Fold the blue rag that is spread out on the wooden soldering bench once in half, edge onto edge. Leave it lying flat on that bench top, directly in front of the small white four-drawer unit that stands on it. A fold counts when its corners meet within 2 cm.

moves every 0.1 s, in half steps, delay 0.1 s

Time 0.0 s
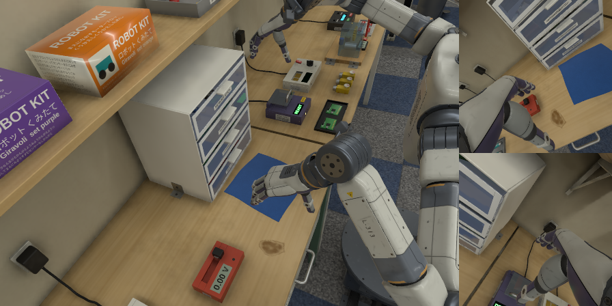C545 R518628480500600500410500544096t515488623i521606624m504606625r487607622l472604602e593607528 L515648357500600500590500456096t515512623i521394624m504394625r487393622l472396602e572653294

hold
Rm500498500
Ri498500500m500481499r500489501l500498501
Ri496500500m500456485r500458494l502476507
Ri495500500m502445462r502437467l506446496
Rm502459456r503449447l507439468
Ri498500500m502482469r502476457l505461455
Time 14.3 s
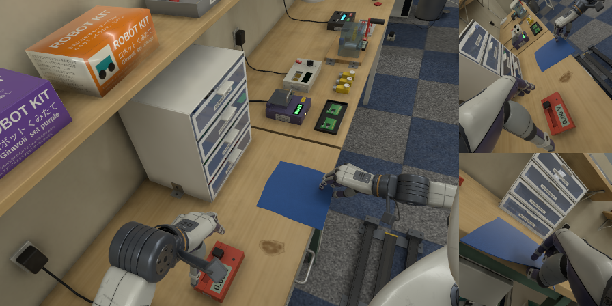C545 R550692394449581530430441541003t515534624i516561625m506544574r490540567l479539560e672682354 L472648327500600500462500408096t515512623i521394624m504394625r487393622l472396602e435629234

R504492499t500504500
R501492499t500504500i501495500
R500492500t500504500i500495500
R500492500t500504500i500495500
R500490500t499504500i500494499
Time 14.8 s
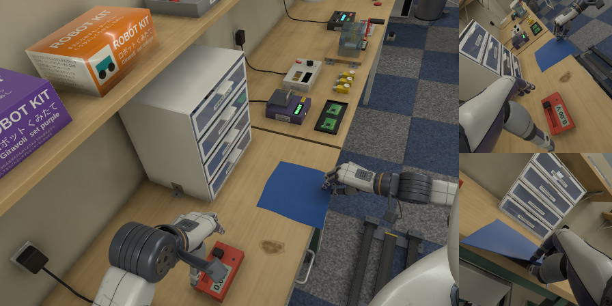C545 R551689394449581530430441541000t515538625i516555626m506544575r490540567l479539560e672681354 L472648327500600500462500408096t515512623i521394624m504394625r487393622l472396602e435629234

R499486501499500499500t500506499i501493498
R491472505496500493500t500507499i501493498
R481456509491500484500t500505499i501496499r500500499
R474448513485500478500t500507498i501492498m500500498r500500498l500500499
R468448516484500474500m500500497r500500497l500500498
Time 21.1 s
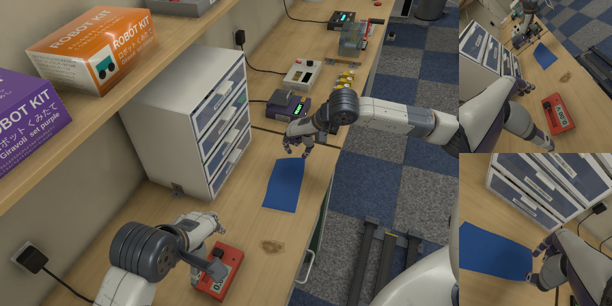C545 R531675419499600501414498550018t515524624i515570625m506544575r491540566l478539559e632648395 L472648327500600500462500408096t515512623i521394624m504394625r487393622l472396602e435629234

hold
hold
hold
R499500501
hold
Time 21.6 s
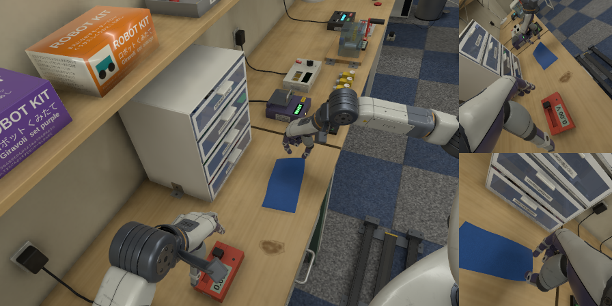C545 R531675419499600500414499550018t515524624i515570625m506544575r491540566l478539559e632648395 L472648327500600500462500408096t515512623i521394624m504394625r487393622l472396602e435629234

R501500501
hold
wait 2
R497532517
R495560532
R495568530
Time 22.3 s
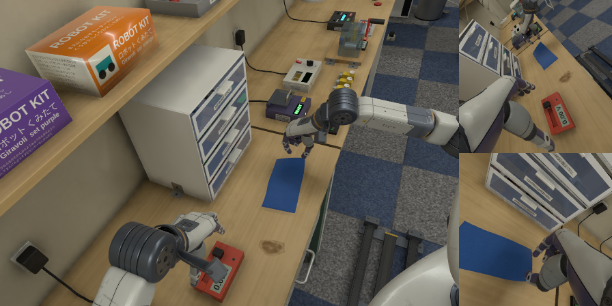C545 R531677420499600501414499550018t515524624i515570625m506544575r491540566l478539559e632649395 L472648327500600500462500408096t515512623i521394624m504394625r487393622l472396602e435629234

R498552513
R500542500
R501536499
R500524500
hold
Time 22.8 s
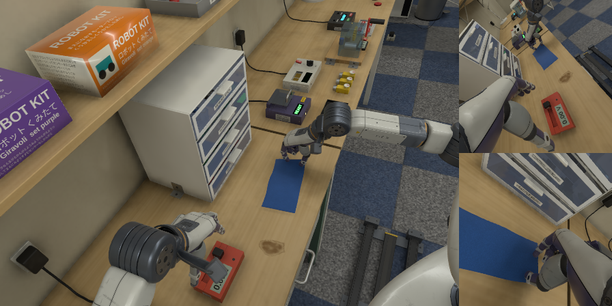C545 R531691424499600500414499550018t515524624i515570625m506544575r491540566l478539559e632655394 L472648327500600500462500408096t515512623i521394624m504394625r487393622l472396602e435629234

hold
R499500499
hold
hold
R501472499t500498500i500502500
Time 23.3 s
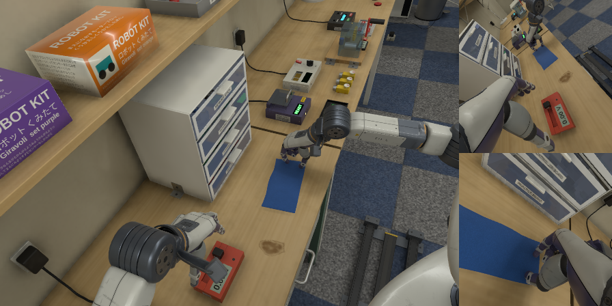C545 R530691424499600500414499550018t515524624i515570625m506544575r491540566l478539559e632655393 L472648327500600500462500408096t515512623i521394624m504394625r487393622l472396602e435629234

R506444497t500496500i500504500e501482504
R512422492
R516420485t500495500i500505500
R520418475
R524422467t500495500i499505500
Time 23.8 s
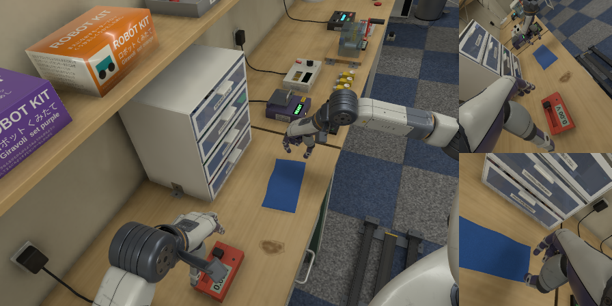C545 R533676422499600501414499551025t515519624i515575625m506544575r491540566l478539559e633650395 L472648327500600500462500408096t515512623i521394624m504394625r487393622l472396602e435629234

R527424458499500499500i500503500
R531426454t500495500i500504500
R534430449i500503500
R532438450
R521460467
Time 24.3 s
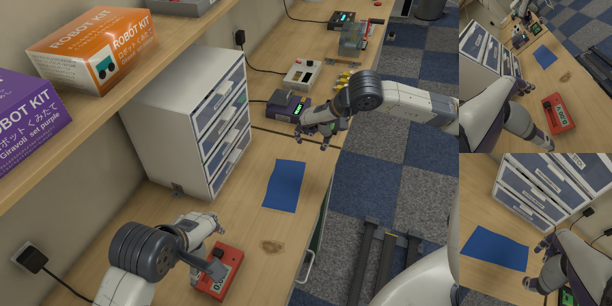C545 R541657410499600501414499551034t515513624i515581625m506544575r491540566l478539559e638641395 L472648327500600500462500408096t515512623i521394624m504394625r487393622l472396602e435629234

R507484487499500499500
hold
hold
hold
hold
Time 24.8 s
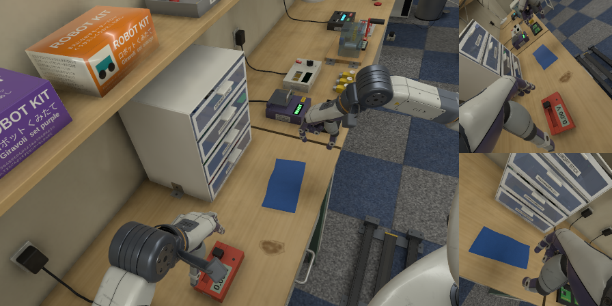C545 R542654407500600500414500551035t515513624i515581625m506544575r491540566l478539559e640639395 L472648327500600500462500408096t515512623i521394624m504394625r487393622l472396602e435629234

hold
hold
hold
hold
hold
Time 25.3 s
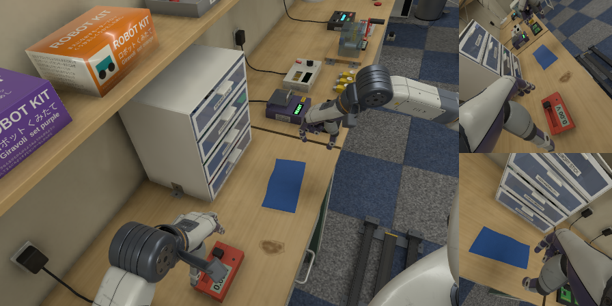C545 R542654407500600500414500551035t515513624i515581625m506544575r491540566l478539559e640639395 L472648327500600500462500408096t515512623i521394624m504394625r487393622l472396602e435629234

hold
hold
hold
hold
hold
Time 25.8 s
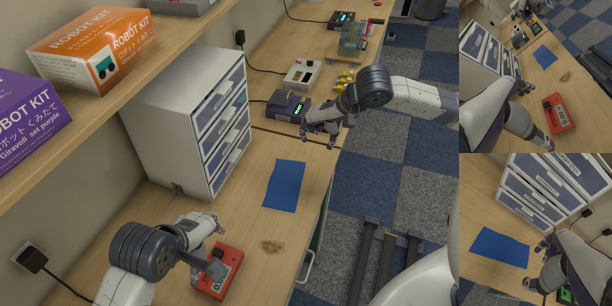C545 R542654407500600500414500551035t515513624i515581625m506544575r491540566l478539559e640639395 L472648327500600500462500408096t515512623i521394624m504394625r487393622l472396602e435629234

done
